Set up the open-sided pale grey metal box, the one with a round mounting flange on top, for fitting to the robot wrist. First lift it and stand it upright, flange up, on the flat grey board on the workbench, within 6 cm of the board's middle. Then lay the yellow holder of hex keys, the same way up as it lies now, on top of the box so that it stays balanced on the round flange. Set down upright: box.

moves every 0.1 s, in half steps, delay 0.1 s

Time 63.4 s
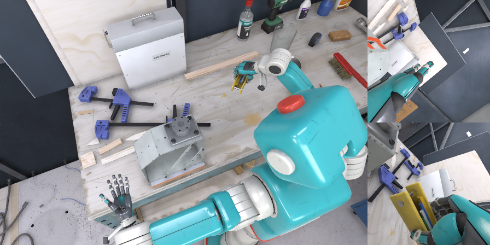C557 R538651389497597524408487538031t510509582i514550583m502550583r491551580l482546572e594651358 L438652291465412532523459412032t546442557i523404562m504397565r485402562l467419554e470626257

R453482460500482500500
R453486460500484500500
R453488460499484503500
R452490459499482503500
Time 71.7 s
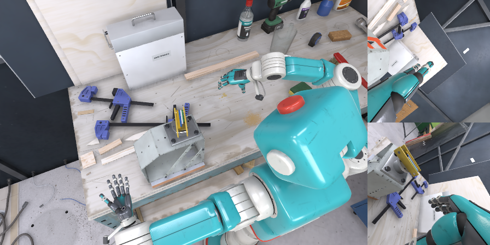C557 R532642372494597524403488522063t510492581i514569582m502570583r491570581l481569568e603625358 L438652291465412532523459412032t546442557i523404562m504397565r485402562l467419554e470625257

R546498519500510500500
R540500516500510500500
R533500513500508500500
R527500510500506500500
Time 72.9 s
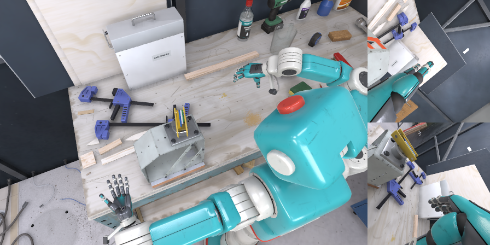C557 R542642377496597525405488530063t510492581i514569582m502570583r491570581l481569568e611626356 L438652291465412532523459412032t546442557i523404562m504397565r485402562l467419554e470625257

hold
hold
hold
hold
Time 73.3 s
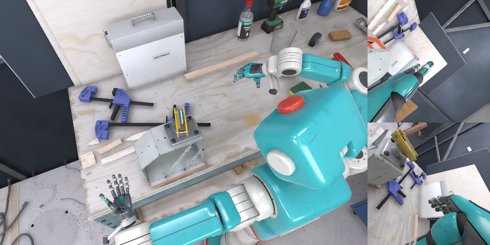C557 R542642377496597525405488530063t510492581i514569582m502570583r491570581l481569568e611626356 L438652291465412532523459412032t546442557i523404562m504397565r485402562l467419554e470625257

done
